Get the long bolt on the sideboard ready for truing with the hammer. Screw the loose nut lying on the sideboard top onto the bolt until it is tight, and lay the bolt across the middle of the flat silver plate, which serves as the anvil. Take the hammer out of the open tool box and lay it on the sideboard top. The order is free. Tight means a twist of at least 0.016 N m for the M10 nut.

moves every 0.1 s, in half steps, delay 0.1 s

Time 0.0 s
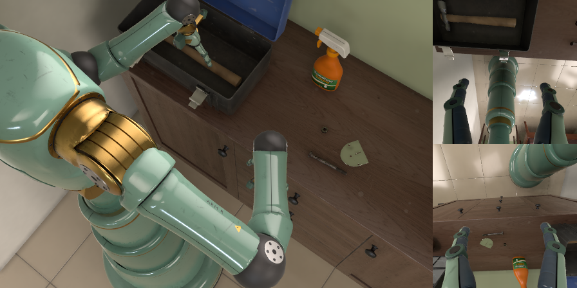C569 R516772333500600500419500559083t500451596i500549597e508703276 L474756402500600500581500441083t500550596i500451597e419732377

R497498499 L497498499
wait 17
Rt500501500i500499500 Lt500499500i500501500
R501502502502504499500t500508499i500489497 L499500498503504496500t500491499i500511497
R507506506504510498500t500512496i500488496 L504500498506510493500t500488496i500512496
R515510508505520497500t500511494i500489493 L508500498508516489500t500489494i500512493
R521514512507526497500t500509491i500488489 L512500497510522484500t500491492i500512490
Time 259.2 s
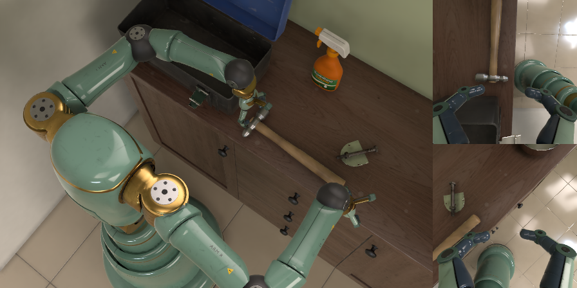C569 R566796319543590510522500402032t500478584i500521585e508757266 L510794378520597484438500422043t500527584i500473585e443758410

done
